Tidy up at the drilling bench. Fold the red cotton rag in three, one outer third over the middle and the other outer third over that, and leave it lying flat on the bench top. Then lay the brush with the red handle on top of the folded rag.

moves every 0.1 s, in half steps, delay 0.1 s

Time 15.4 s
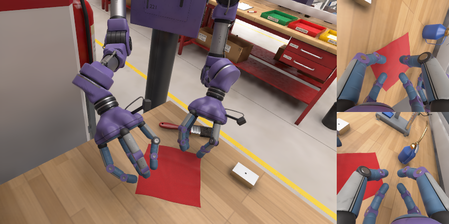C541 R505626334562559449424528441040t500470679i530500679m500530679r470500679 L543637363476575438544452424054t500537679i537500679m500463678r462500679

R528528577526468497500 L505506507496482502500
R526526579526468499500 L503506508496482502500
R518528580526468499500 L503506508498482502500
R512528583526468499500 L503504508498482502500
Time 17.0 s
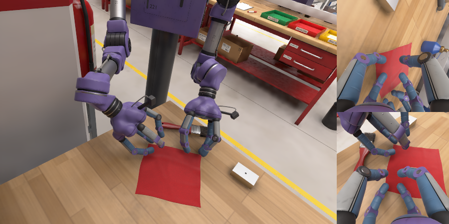C541 R511642370573568501452552429040t500470679i530500679m500530679r470500679 L545641366489572431561451438054t500537679i537500679m500463678r462500679

R502514500 L502516500
R502512500500502500500 L502514500
R500510500 L500512502
R500510500 L500510500
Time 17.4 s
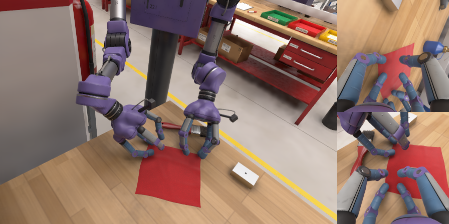C541 R511645370573568500452552430040t500470679i530500679m500530679r470500679 L545644366488572432561451438054t500537679i537500679m500463678r462500679

R500508500 L500506500
R500508500 L500506500
hold
Li502499501m500498501
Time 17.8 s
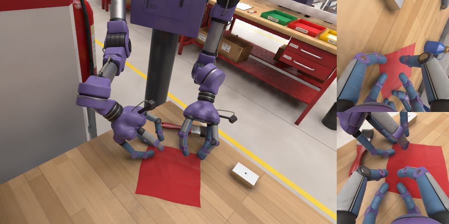C541 R511646370573568500452552429038t500470679i530500679m501528678r472499678 L545645366488572431561451438054t500537679i536501678m499464678r462500679

hold
Rm498502501r498502501 Lm501497501
Rm498503501
R502506500r497503501 L500506498i503498501m501497502
R502510500 L500508498m501496502
Rm498504501 L500510498i504498501
R500510502r496504502
Rm497505502r495504502 Lm502495502
Rm497506502 Li505497502m503494502
Rr494504502
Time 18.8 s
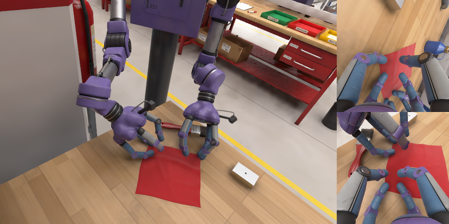C541 R511646370573568500452551429038t500470679i530500679m501528678r473499678 L545645366488572431561451438053t500537679i536501678m499464678r462500679

Rm496506503r493504503 Li506497502
R500512500m496507503r493505503 L502514500i506496502m503493502
R500514500 L500516500
Rr492505503 L500516498i507496503m504492502
R500514502m496508504
Rr491506503 Li508495503m505491503
Rm495509504 Lm505491503
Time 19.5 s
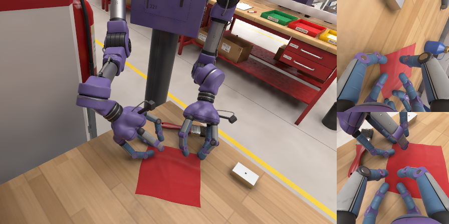C541 R511646370573568499451551429038t500470679i530500679m501527678r472499678 L545645366488572431561451438053t500537679i536501678m499465678r462500679

Li509494503m505490503
Rm495510504r490506504 L500518498
Rr490507504 L500520498i509494504m506490504
Rm495511504 L500522498i510494504m506489504
hold
Rr490507504 Li511493504
Rm495512504r489507504 Lm507488504
hold
Rt500505500i495500500m497501502r499504502 L500524498t500495500i501496503m504498503r506500500
R498518500m499497501r503501501 L500526500i497498501m502502501
R498518498t500505500i494500499m499496500r504501500 L498528500t500495500i496498500m502503500r506500499
